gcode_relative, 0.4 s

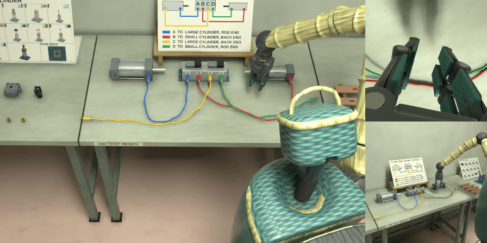R 727 -229 95, 0 1 -100, -79 -62 0, 32. Base. Camera -388 500 1476, 58 -20 -79, -32 -95 1

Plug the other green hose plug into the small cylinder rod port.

G91 G1 X-46.4 Y-96.7 Z-0.3 A-0.1 B-0.2 C-15.5 S31.8
